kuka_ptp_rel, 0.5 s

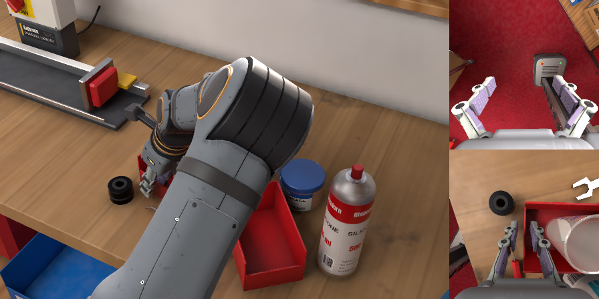R joints -33 139 99 152 -31 -36, 557 -354 36, 32 19 -93, 51 -86 0, 24. L joints -2 134 119 129 -68 22, 402 337 136, 0 0 -100, 0 -100 0, 106. Torso joints 637. Camera -162 -263 765, 71 -22 -67, -30 -95 0

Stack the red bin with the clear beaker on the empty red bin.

R: GRIP(0.0)
